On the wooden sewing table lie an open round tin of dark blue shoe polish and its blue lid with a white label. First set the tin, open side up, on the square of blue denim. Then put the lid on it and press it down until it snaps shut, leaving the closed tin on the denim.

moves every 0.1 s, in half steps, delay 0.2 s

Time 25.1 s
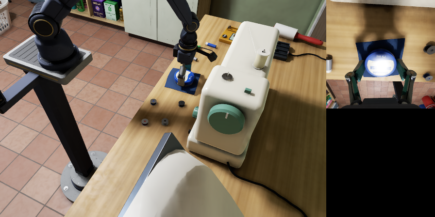C549 R522662434500600500466500406078e477546429

R500514500
hold
hold
hold
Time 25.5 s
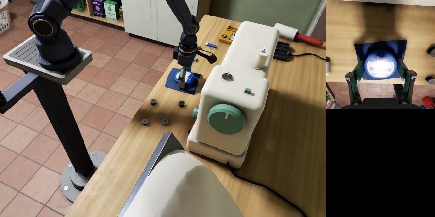C549 R523664434500600500466500406078e478548429

R498494499
R498482499
R500474500
R500470500
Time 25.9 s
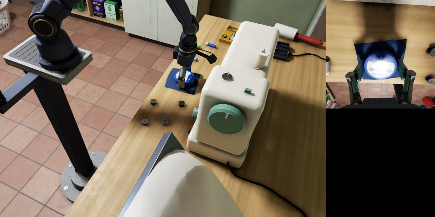C549 R522664434500600500466500406077e478548429

R500472500
R500480500
R500488500
R500494500
